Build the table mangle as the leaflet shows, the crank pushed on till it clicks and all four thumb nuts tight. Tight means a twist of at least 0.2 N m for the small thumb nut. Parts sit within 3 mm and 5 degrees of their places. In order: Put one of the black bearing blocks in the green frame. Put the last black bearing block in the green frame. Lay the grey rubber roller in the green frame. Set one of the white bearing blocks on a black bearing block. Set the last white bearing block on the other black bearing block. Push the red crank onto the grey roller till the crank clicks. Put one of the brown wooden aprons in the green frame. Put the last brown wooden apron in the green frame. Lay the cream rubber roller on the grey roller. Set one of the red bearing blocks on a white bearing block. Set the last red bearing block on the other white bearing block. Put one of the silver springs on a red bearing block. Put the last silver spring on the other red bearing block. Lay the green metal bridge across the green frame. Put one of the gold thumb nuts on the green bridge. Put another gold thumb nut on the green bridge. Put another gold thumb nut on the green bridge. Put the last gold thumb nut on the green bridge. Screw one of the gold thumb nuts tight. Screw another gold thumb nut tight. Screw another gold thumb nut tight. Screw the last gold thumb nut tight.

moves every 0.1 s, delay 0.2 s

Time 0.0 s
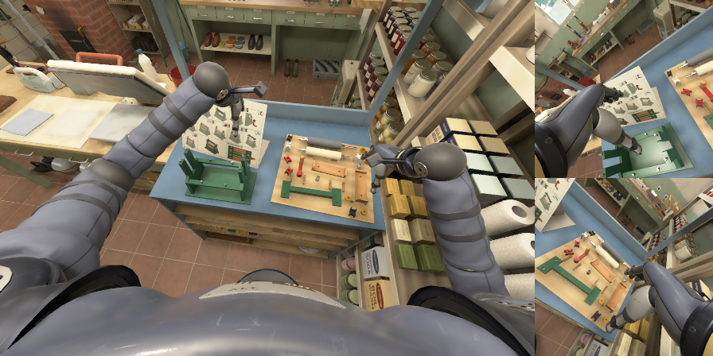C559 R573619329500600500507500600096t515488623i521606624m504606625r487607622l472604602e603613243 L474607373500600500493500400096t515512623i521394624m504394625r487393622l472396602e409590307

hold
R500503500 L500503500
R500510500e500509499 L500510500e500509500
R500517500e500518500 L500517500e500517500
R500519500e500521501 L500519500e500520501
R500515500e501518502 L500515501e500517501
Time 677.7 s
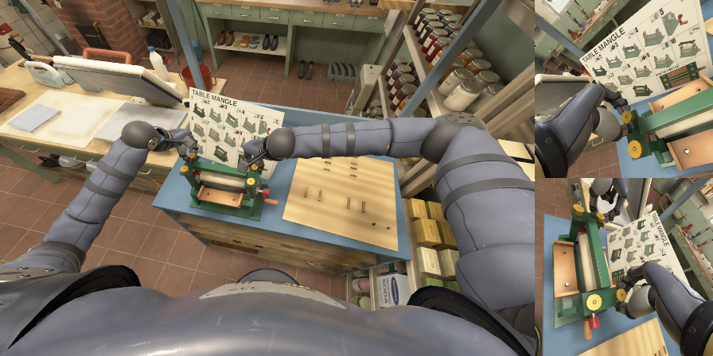C559 R487631343500600500440500580021t515528624i524565625m507563626r490540566l478539559e581565311 L431630356500600500486500401021t515472624i524437626m506436625r490460566l478461559e387606267

Rt500502500i500499500m500497499 Lt501485495i498508497m500507497r500500498l501500499
Rt502517496i499493498m499490497r500500499l501500499 Lt503473489i498516494m499515494r500500497l501500497
Rt503527491i498488496m499485494r500500497l501500497 Lt503475491i498515495m499513495
Ri498488496 Lt503477492r500500497
R500500499500504500500t503526491i498487496m499485494r500500497 L500499500500504500500t503476492r500500497l501499497
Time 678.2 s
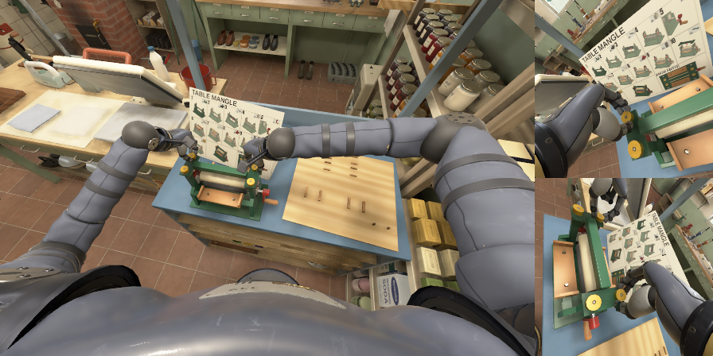C559 R487631343500600500440500580018t515529624i524563625m506562626r490540565l479539559e580565311 L431631356500600500486500401016t515469623i524439625m506437625r490460564l479461558e387606266

R500500499499520500500t503525491r500500497l501501498e489506502 L500500500499520500500t503475491
R500500500499535499500l501501498 L500500500499535500500r500500497
R500501500500541499500t506528489i497486495m500483492r500500497l500501498e470514505 L500500499500541500500t501474490m500512495r500499497l500500498e486482506
R501500500501543499500t510532486i497486494m500480490r500500497l500500498 L500500499500543500500t498471488i497516494m500513494l500500498
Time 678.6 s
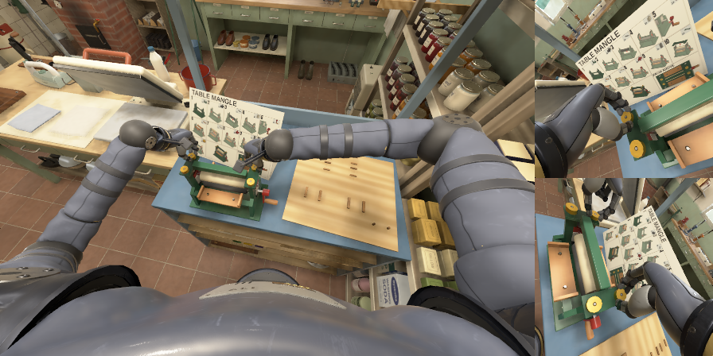C559 R487631343500600499457501590016t512531624i524562625m505562626r490540561l479540556e576568312 L431631356500600499466499406016t518469624i524439625m505438624r490460561l479460554e382602267

R501500500500544499500t513535484i497486494m500478489l500500498 L501500499500543499500t496469486i497519492m500514493r500499497l500500498
R502500500500544500500t515535484m499477488r500501498l500501498e461514501 L501500499500543499500t493470486i496521492l500499498
R503500499500543499500i497488495r500501498l500501498 L500500499500544500500t489470486m501511494r499499498
R503500499500539499500t516533485 L501500499500540500500t486473487m501512494
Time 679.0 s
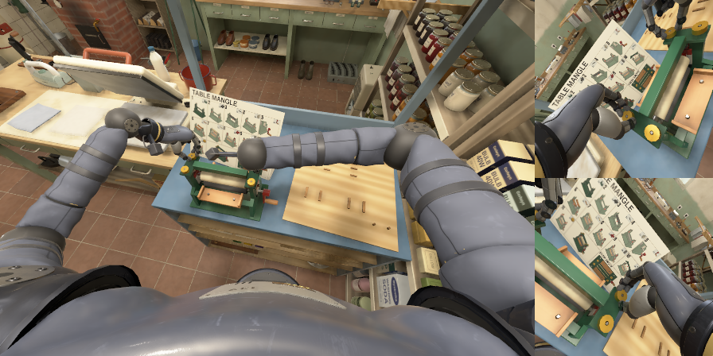C559 R486631343499600499520501598014t507532623i524558624m507564627r490540558l479540553e561575313 L431631356500600499417500445011t526466623i525438625m504441624r490459558l479460552e381596274

R504499499500524499500 L502499498499524500500t491472487m501513494r500498499l500499499
Rt518532485i497487495r499501499l500501499
R504499498 Li498524491m502512494
Rt519532485i496487494r499502499
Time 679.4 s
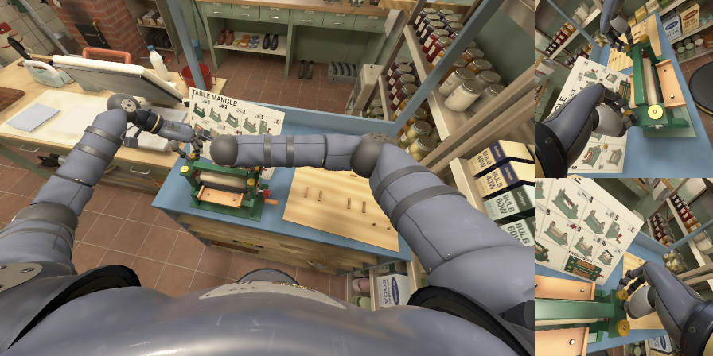C559 R486631342500600500560500580011t505534622i524558624m499561625r490541557l479541551e552578311 L431630356500600500401500487000t533455619i522436626m503444624r490458556l478459551e385594282

Rt512530487i496488495m506483492 Lt488481491i498522492m501512493r499500500l500500501
Rt510519493i496494497m506489494r500500502l501499502 Lt485491497i499515494m500504496r499501502
Rt509500500i498504500m505501498r500499504l501497504 L501501495500500500500t483509503i501501498m501491500r500501504l501502505
Rt508488502i498511501m502509499r500498508l500498505 Lt486522505i502492499m502484501r500502508l501501506
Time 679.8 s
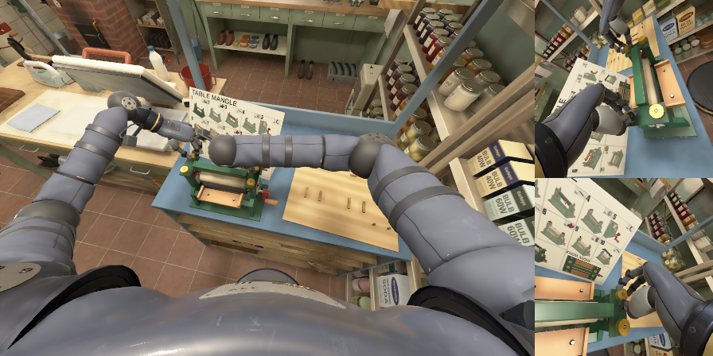C559 R486631342500600500560500580010t507535622i527559624m501561626r490543556l478542551e551578311 L431630356500600499401500488000t534455619i522437626m504445624r490457556l478458551e385594282

Rt507487502i499510501m501512500r500499505l500499504 Lt484526506i501491500m502482502r500501505l500501504
Rt506488501i499510500m502512501l500500502 Lt482527505m502487502
R498501502t502495500i499504500m502504500r500500502l500500502 Lt484523502i500497500m501496500r500500502l500500502
Rt500499500i499500500m501500500r500500502 Lt494505500
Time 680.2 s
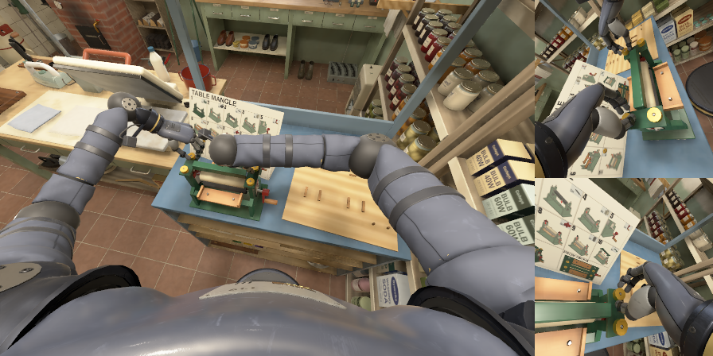C558 R486630343500600500561500579032t515523624i525571626m505571625r490541563l478540556e550579313 L431630356500600500401500488029t522473624i524429625m505429625r490459563l478460556e384595283

R500500501500499500500t499501500r500499503l501499503 L500500501500499500500t501496500m500502500r500501503l501501503
R501498499500495500500t500501500 L501498499500495501500t503493500
R501498499500487500500t500501500r500500501 L501497499500486501500t503495500
R501499499500469500500e528486504 L500498499500469500500
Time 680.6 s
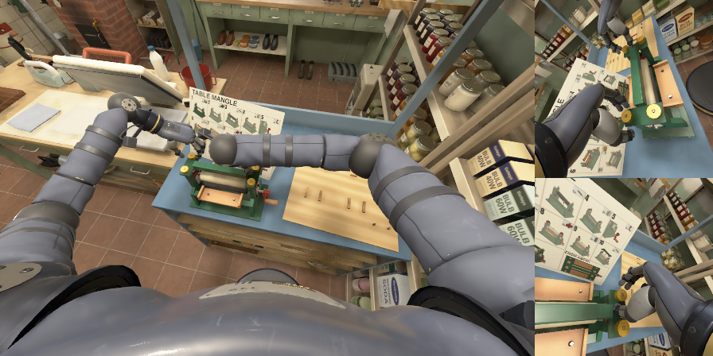C559 R487631343500600500560500580036t515521624i524572626m506572625r490540565l478539559e552578312 L431631356500600499401500486039t513482624i524428625m506428625r490460565l478460559e384595282

R500499500500454501500 L500500500500454500500e488507468
R501499500499449501500 L501500499501449501500
R502500499499449500500e544483497 L502499499501449501500
R501501499500448501500 L502499500501449500500e509518486
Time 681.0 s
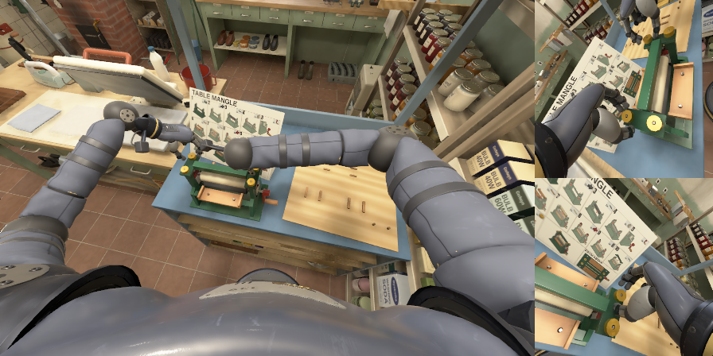C559 R487630343500600499512500599035t515522624i524572626m506572625r490540566l479539559e567572313 L431631356500600498422499438036t515479624i524428625m506428625r490460566l479461559e380597271

R500501500500451501500 L501501501501451500500
R501500501500469501500 L500501501501469500500
R500499501
Re502497500 L499501500499498501500
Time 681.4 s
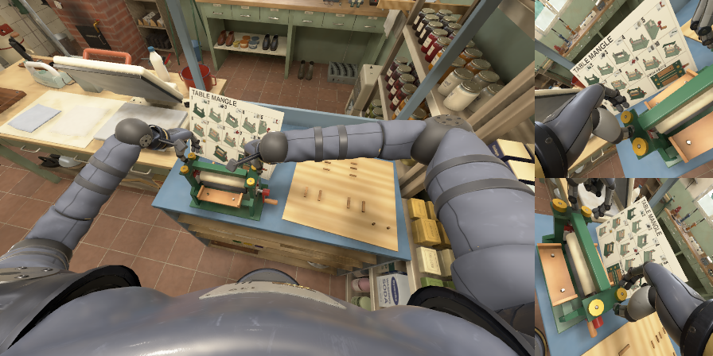C559 R487630343501600500443501582035t515522624i524572626m506572625r490540566l479539559e579565311 L431630356501600500483500402036t515479624i524428625m506428625r490460566l479461559e384604267

R499500500500500501500
R500500500
hold
Rt500504500i500495500m500496500 Lt500496500i500504500m500505500
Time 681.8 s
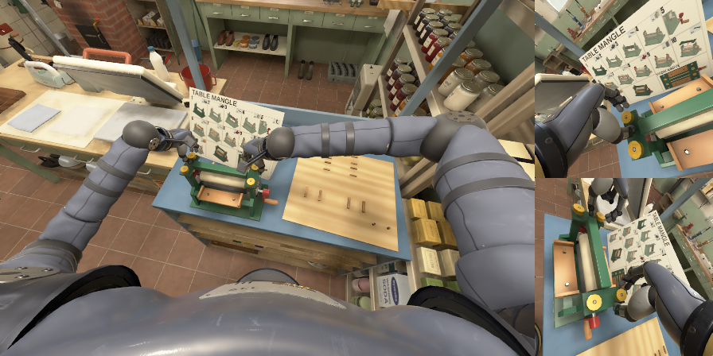C559 R487631343500600500439500580035t515522624i524572626m506572625r490540566l479539559e581565311 L431631356500600499487499401036t515479624i524428625m506428625r490460566l479461559e386605267

Rm500495500
Rt500504500i500494500 Lt500496500i500505500m500505500
Rt500504500i500494500m500495500 Lt500496500i500505500m500505500
Ri500494500m500495500 Lt500496500i500505500m500505500
